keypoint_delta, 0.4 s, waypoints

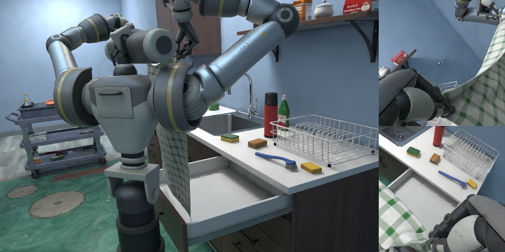R -34 8 957, -49 87 5, 79 41 46, 0, tips 12 30 105, 20 39 104, 5 38 105, -8 36 47, -18 35 43. L -196 -27 1326, 31 94 -14, -88 34 34, 0, tips 13 -42 104, 20 -38 104, 6 -44 108, -9 -36 47, -18 -35 43. Camera 1425, -1 25 97, 100 6 0

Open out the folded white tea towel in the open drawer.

R524532510498498499498499499t503527488i495489495m498488492r500500500l501499501 L522532509501500502501500502t502478489i496508496m498516490r500500500l500500500
